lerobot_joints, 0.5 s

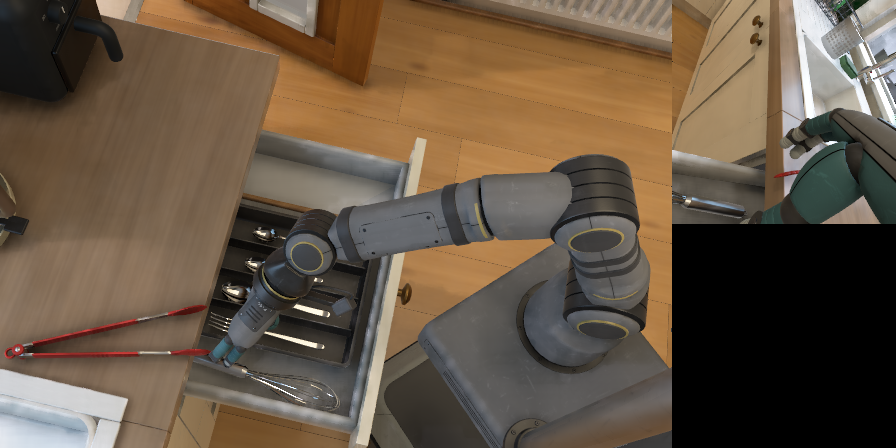R joints -43 19 13 103 35 34 -75, 276 431 225, 11 3 -99, -21 98 0, 70, tips 13 -2 104, 18 81 105, 3 80 105. Torso joints 536. Camera 32 542 1249, 29 -27 -92, -54 -84 8
{"j1.pos": -43.3, "j2.pos": 18.6, "j3.pos": 13.0, "j4.pos": 102.6, "j5.pos": 35.2, "j6.pos": 34.0, "j7.pos": -75.1, "grip.pos": 87, "thumb_x.pos": 12.8, "thumb_y.pos": -2.2, "thumb_z.pos": 104.5, "index_x.pos": 18.1, "index_y.pos": 80.7, "index_z.pos": 105.5, "middle_x.pos": 3.1, "middle_y.pos": 80.2, "middle_z.pos": 105.1, "t1.pos": 536.3}

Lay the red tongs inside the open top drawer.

{"j1.pos": -54.2, "j2.pos": 17.6, "j3.pos": 3.5, "j4.pos": 98.4, "j5.pos": 23.6, "j6.pos": 30.9, "j7.pos": -38.8, "grip.pos": 87, "thumb_x.pos": 12.9, "thumb_y.pos": -2.1, "thumb_z.pos": 104.5, "index_x.pos": 18.0, "index_y.pos": 80.9, "index_z.pos": 105.4, "middle_x.pos": 3.0, "middle_y.pos": 80.4, "middle_z.pos": 105.0, "t1.pos": 536.2}
